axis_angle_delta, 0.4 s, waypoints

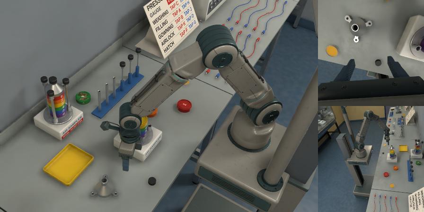R 385 326 168, 0 0 -100, 36 -93 1, 78. Base. Camera -51 996 1249, 32 -63 -71, -85 -52 8

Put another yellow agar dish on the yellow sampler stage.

position: -3.4 7.9 -2.6; rotation: 0.93 -0.36 -0.12 0.1; gripper: 7.5
base: 0.0 0.0 0.0
